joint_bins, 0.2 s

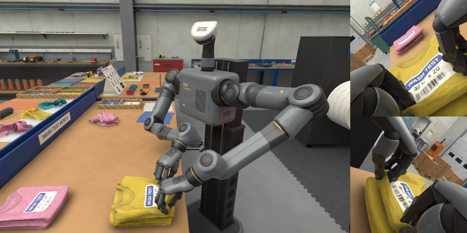R joints 36 4 -78 102 -15 -90 76, 421 188 64, 24 6 -97, 94 23 25, 0, tips 19 42 122, 25 60 125, 6 58 124, -13 52 121. L joints 24 103 -64 125 14 -4 66, 485 291 64, 16 -9 -98, -84 52 -18, 2, tips 14 -40 122, 24 -57 125, 6 -59 126, -13 -51 121. Torso joints 650. Base. Camera 810 781 606, -55 -76 -35, -81 58 1

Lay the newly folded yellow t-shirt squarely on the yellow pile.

128 127 127 127 127 128 129 1 128 128 128 128 128 128 128 128 128 128 128 128 121 128 134 127 123 129 132 1 128 128 128 128 128 128 128 128 128 128 128 128 128 128 128 128
